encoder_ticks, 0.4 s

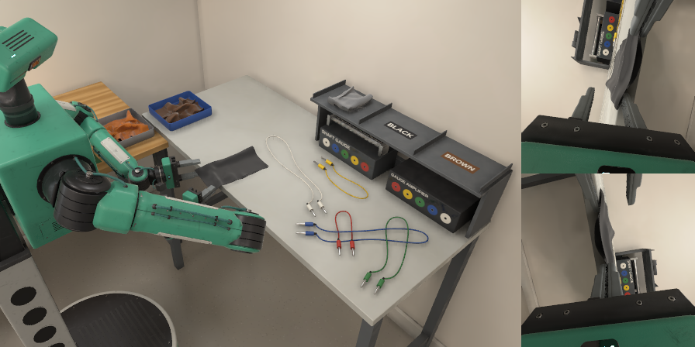R joints 63 29 -123 113 -45 -87 28, 527 -53 839, 96 28 -3, 3 1 100, 2. L joints 44 39 -95 114 -57 -61 17, 544 56 862, 92 -39 0, 0 -2 -100, 44. Torso joints 643. Base. Camera -89 -1071 1891, 49 59 -64, 77 -64 0
2766,2374,644,3333,1533,1059,2362,2,2546,2494,965,3344,1404,1351,2246,44,643,0,0,2048

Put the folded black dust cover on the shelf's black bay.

2766,2374,644,3333,1533,1059,2361,0,2545,2493,966,3338,1402,1356,2251,32,643,0,0,2048
